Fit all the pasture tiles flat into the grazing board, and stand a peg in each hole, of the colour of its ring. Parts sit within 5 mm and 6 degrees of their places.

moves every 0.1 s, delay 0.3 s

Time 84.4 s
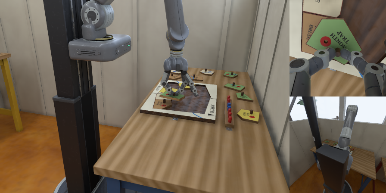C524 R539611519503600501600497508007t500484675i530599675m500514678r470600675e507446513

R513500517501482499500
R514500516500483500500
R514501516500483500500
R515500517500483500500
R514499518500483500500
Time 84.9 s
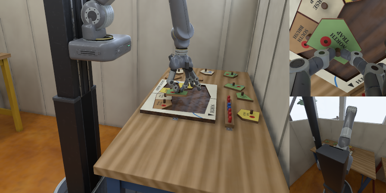C524 R546611530503600502591497542007t500484675i530599675m500514678r470600675e510448514

R514499519501483499500
R514500519501483499500
R514500517500483500500
R514500518500483500500
R515499519500483499500
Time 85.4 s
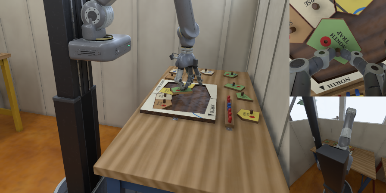C524 R554611540502600503572496569007t500484675i530599675m500514678r470600675e514451515

R515500518500483500500
R514500517500483500500
R515501518501483500500
R515501520501482500500
R516501519500483499500
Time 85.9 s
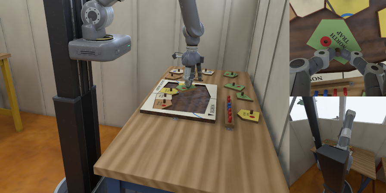C524 R561611550501600503545497589007t500484675i530599675m500514678r470600675e519456516

R516500520500483499500
R515499521500483500500
R516498520500483500500
R517498520500483499500
R517499521501482499500
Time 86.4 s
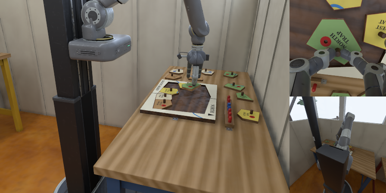C524 R569611561500600504512496599007t500484675i530599675m500514678r470600675e525463517

R517500522501483500500
R518502522500483500500
R519508523500483499500
R518513523500484499500
R512516515500489500500
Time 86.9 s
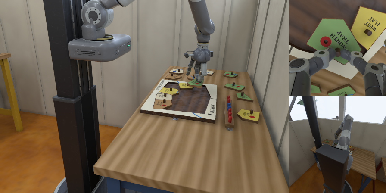C524 R578611573498600504478496598007t500484675i530599675m500514678r470600675e530470520

R506516507500495500500
R502510502
hold
hold
hold
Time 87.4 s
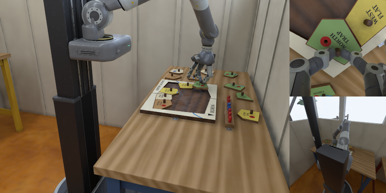C524 R585618582497600503455496589007t500484675i530599675m500514678r470600675e536482526

hold
R501500500500499503500
R501500500500499505500
hold
R500502500500500501500
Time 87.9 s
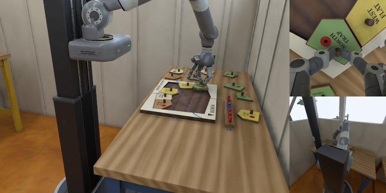C524 R585619582497600503455496589007t500484675i530599675m500514678r470600675e537482526

R500503500
R500504500
R500504500
R499503500
R499503500
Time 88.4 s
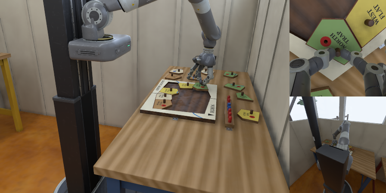C524 R585620582493600503455494589007t500484675i530599675m500514678r470600675e538485526

R500503501
R501502502
R501502503
hold
R500501500
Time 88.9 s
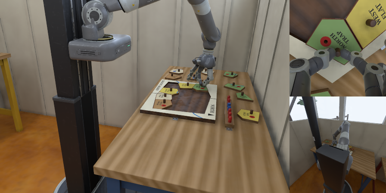C524 R585622582493600503455494589007t500484675i530599675m500514678r470600675e538486526

R500501500
hold
R500501500
hold
R500501501
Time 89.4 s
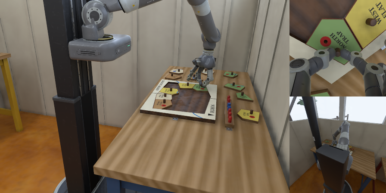C524 R586623583493600503455494589007t500484675i530599675m500514678r470600675e539487527

hold
R500500500
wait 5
Rt500508497m500486494
Rt500503499m500495498
Rt500499500m500501500
Rt500498500m500502500
Rt500497500m500503500
hold
Rt500498500
Rt500498500
R500500500t500496500i500502499m500503500r500502499
R499499500t500493500i500513492m500504500r500513492
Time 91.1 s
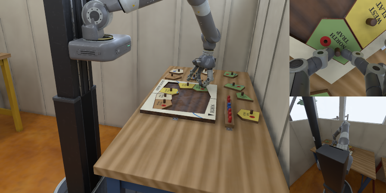C524 R586623583493600503455494589013t500481675i530599675m500517678r470600675e539488527

R499498500t500493501i500518488r500517489
R500497500t500493500i500518487m500506500r500517488
R500497500t500496500i500514490r500512490
Rt500498500i500509493r500506495
Ri500506495r500505496
Rr500503497
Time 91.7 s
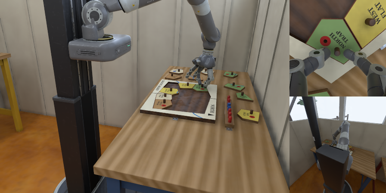C524 R585622583493600503455494589027t500473676i530617663m500523678r470617663e539487527

Rr500505496
R500499499
R500490499
R501480497500501499500
R505473488500503498500r500501499
